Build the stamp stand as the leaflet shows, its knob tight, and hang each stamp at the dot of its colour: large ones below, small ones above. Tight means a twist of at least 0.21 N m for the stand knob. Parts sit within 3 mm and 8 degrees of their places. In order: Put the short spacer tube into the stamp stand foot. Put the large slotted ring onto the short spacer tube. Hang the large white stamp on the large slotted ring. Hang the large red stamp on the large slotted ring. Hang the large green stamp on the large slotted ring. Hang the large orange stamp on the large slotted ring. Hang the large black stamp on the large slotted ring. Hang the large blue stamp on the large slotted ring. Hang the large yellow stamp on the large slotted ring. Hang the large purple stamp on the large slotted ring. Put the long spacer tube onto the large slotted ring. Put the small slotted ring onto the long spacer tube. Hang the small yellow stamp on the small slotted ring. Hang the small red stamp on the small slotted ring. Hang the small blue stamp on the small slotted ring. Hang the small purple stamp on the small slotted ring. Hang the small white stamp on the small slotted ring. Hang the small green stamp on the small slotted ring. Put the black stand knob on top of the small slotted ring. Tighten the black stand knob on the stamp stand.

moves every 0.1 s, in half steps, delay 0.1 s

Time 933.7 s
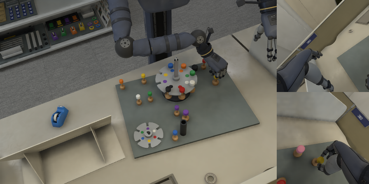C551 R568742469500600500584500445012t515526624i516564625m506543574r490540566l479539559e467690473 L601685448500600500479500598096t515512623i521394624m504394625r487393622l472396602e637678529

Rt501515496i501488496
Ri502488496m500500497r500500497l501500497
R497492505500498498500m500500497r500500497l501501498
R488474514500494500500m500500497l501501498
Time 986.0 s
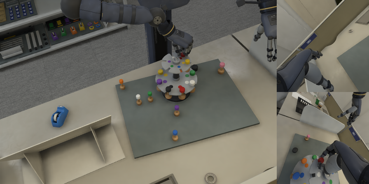C551 R528705471502600499598498482009t515529624i515561625m506545562r490542556l478542551e426635472 L601685448500600500479500598096t515512623i521394624m504394625r487393622l472396602e637678529

Rt500496500i500504500
Rt500495500i499507500m500499505r500500503l501498502
Rt500498500m500499504r500499504l500499503
Rm500499508r500499507l500498506
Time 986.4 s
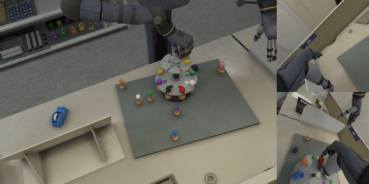C551 R528705471502600499598498482016t515524624i515567626m506544565r490541558l478541552e426635472 L601685448500600500479500598096t515512623i521394624m504394625r487393622l472396602e637678529

Ri500501500m500500505
R500496500m500501504r500500504l500500503
R500478500m500500502r500500502l501500502
R499460496t500499500m500500502r500500502
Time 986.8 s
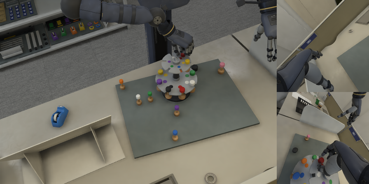C551 R528704472502600499598498482017t515524624i515570626m506544571r490541564l478540558e426635472 L601685448500600500479500598096t515512623i521394624m504394625r487393622l472396602e637678529

R493454469500504500500m500500502
R486458439500508500500m500500502l500500501
R482474413500508500500m500500502e490498506
R480492400501508502500e496508499
